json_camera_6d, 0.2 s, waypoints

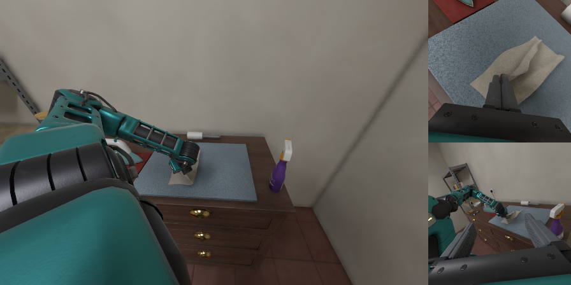R 265 79 143, -69 -32 65, 72 -27 64, 94. L -155 116 640, -35 40 85, 80 -34 49, 6. Camera 532, 0 -83 -56
{"right": {"position": [0.265, 0.079, 0.143], "rotation": [0.030, -0.909, -0.415, 0.719, -0.269, 0.641], "gripper": 0.094}, "left": {"position": [-0.155, 0.116, 0.640], "rotation": [-0.486, -0.851, 0.199, 0.800, -0.343, 0.492], "gripper": 0.006}}

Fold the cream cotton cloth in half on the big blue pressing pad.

{"right": {"position": [0.265, 0.079, 0.143], "rotation": [0.030, -0.909, -0.415, 0.719, -0.269, 0.641], "gripper": 0.094}, "left": {"position": [-0.167, 0.120, 0.639], "rotation": [-0.519, -0.836, 0.177, 0.768, -0.366, 0.526], "gripper": 0.004}}
